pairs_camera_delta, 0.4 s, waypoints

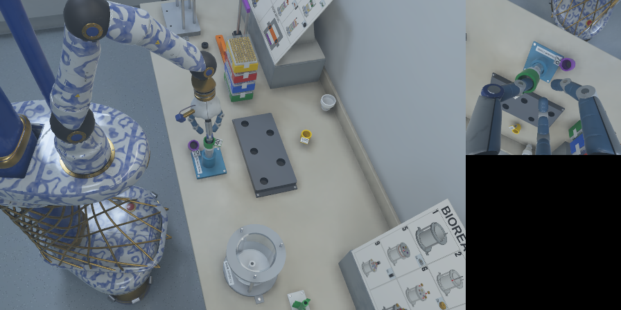R -77 -71 1294, 1 65 76, -17 -75 64, 34, tips 0 -29 146, 20 11 147, -20 11 146. Base. Camera 2013, 6 -52 -85

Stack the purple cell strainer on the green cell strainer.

position x=+1 y=-6 z=-19 rotation rx=+0.0 ry=+0.0 rz=+0.1 grip=+3 thumb thumb_x=+0 thumb_y=+2 thumb_z=+0 index index_x=+2 index_y=+1 index_z=+0 middle middle_x=-3 middle_y=+2 middle_z=+0 | base forward=+0 left=+0 turn_left=+0.0
